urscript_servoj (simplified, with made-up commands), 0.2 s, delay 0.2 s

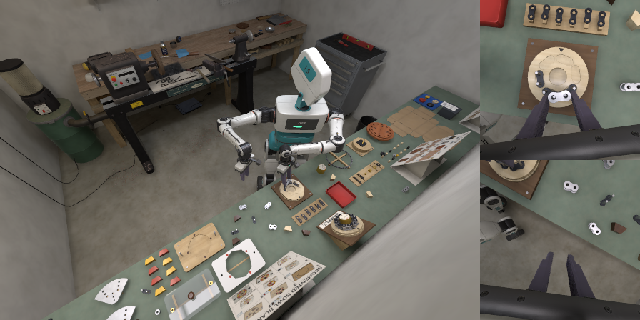R joints 105 61 -89 92 98 -104 -23, 468 -368 1030, 0 0 -100, 82 -58 0, 30. L joints 98 -11 -94 73 89 -96 135, 437 -90 944, 16 18 -97, 77 -64 1, 48. Torso joints 345. Base. Camera 1167 -365 2095, -61 -3 -79, -3 100 -1
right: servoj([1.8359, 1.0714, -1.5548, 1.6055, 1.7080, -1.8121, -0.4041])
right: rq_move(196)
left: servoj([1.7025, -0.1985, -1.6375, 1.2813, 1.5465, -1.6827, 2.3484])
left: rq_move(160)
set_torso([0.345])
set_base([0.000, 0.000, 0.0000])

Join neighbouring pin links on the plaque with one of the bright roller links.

left: servoj([1.6952, -0.1987, -1.6426, 1.2832, 1.5408, -1.6777, 2.3507])
left: rq_move(170)
